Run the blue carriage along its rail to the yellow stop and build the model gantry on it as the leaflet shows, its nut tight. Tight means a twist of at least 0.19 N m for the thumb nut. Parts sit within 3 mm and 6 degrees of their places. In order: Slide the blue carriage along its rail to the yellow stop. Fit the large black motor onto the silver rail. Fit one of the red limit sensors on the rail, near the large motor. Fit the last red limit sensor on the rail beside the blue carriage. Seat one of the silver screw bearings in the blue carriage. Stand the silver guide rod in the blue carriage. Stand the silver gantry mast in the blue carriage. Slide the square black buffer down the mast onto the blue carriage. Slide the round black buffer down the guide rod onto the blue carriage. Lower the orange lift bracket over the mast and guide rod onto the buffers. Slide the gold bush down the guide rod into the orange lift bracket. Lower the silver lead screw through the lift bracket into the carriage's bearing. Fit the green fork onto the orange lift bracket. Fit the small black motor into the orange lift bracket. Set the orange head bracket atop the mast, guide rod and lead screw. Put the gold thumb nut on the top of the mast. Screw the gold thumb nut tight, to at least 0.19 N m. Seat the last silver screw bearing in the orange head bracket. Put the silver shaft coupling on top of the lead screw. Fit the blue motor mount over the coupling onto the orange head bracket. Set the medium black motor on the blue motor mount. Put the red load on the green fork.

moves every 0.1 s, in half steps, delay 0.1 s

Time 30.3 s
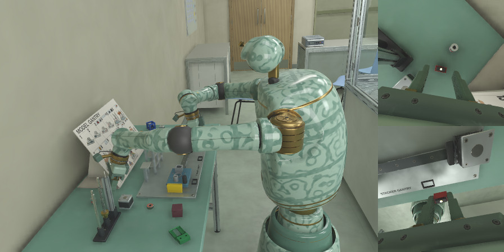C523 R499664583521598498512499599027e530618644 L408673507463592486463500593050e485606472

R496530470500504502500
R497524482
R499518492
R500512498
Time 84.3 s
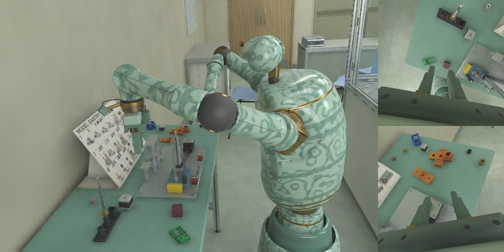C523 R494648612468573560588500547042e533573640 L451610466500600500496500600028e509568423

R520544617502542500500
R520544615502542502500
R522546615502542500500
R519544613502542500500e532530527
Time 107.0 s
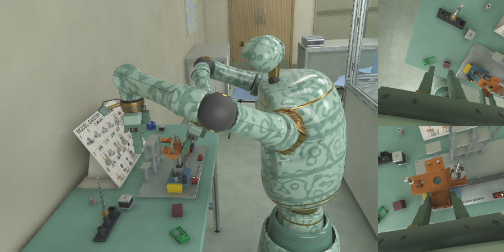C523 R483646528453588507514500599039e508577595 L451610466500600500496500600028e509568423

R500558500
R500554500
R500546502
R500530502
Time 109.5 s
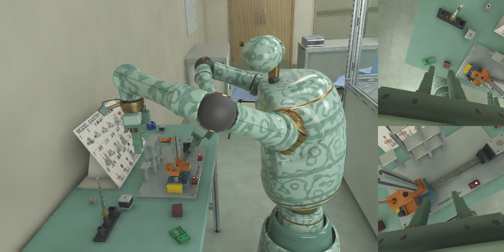C523 R491652549456587521544500590046e510578607 L451610466500600500496500600028e509568423

R524506616504554502500e530496566
R524508616504552502500e536496567
R526510618504552502500
R526510618504552502500
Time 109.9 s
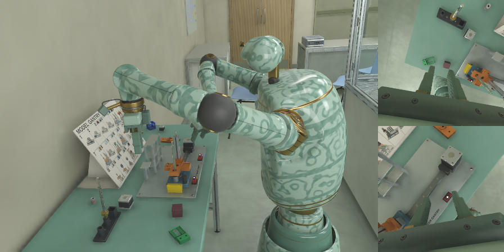C523 R496654578468586540578500562046e517578623 L451610466500600500496500600028e509568423

R526512618504554500500
R526516616504554500500
R526518614506552501500
R527518612506552501500
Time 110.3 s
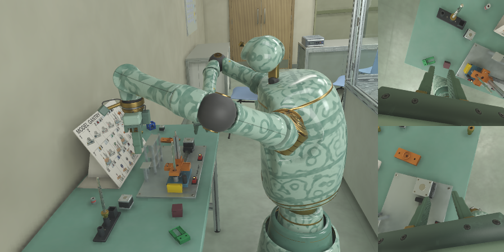C523 R501656603486585551596500527046e529581639 L451610466500600500496500600028e509568423

R527518612504552500500
R527520612504550500500
R527522612504550500500
R527524608504550498500
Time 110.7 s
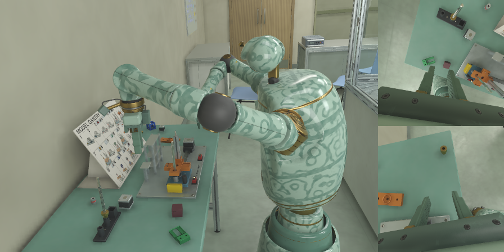C523 R506660625503584555600500493046e543586652 L451610466500600500496500600028e509568423

R525526606506550498500e542518525
R525528602506548500500e538520519
R522528593504544500500e534530517
R520524575504536498500e525532514
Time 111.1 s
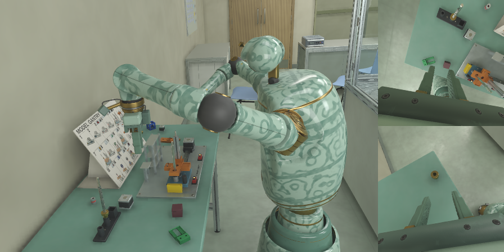C523 R512666650527582551588500453046e553591658 L451610466500600500496500600028e509568423

R515520557504526498500e513520507
R509516535502516500500
R505508518502508500500
R503502508
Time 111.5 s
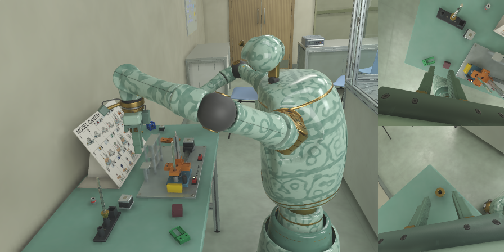C523 R515671663538581545577500436046e557596660 L451610466500600500496500600028e509567423

R500500504
hold
R502500500
hold
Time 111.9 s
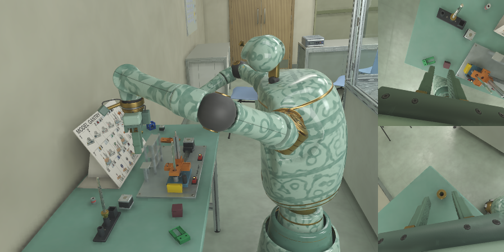C523 R515671664539581545576500435046e557596660 L451610466500600500496500600028e509567423

R504506504
R509516509
R511524513
R513528515
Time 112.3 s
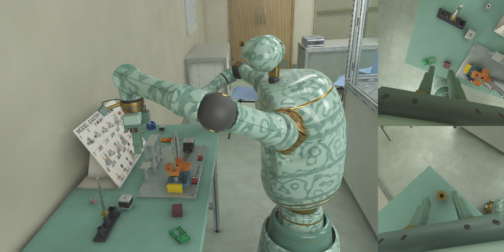C523 R516674666539580545576500435046e557597660 L451610466500600500496500600028e509567423

R511520511
R506510505
hold
R502500500
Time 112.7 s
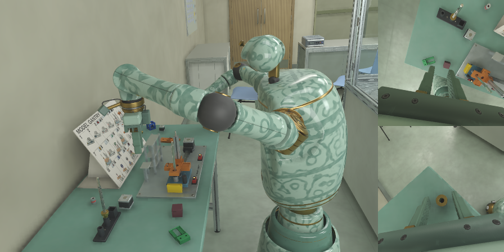C523 R518678668539581545576500435046e558599661 L451610466500600500496500600028e509567423

R502500500498500500472
hold
hold
hold
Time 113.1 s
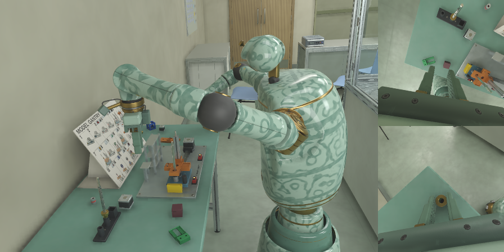C523 R518678668539581544576499435023e559599661 L451610466500600500496500600028e509567423

R500498500
R500498500502500502495
hold
R502498500500500500500
hold
L498500500500500500504
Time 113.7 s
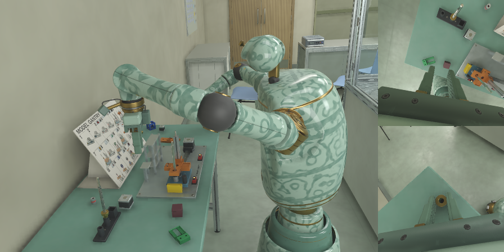C523 R518678668538581545576500435023e559599661 L451610466500600500496500600028e509567423

R500492498 L484504501500500502500
R497482490500498500500 L464510505499498506500
R492468471500488500500 L436524507499498512500
R486456449500478500500 L412538509499498516500
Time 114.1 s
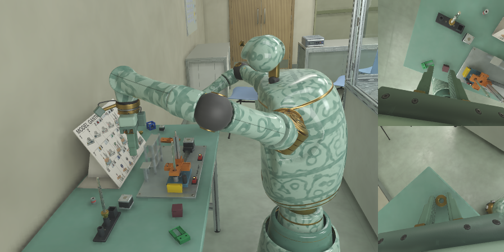C523 R517675666537581545577500436023e559599661 L445612467497600500496500600032e507568425

R478450426500470500500 L402550510499496518500
R472448408500464498500 L403558512499496518500
R470448400500460498500 L417556511501498516500
R469450398500460500500 L436548507501498514500
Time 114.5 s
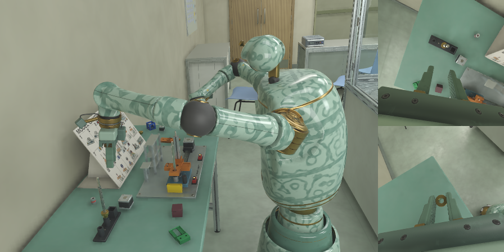C523 R513666651527581552589500454023e555593659 L427622469487599499494500600032e498575434

R471452396498458500500e441456463 L460532503499498510500e491518509
R471454394498458500500 L480518502e493512511
R469454394500458500500 L492506501
R467454392500458500500 L498500500500500502500
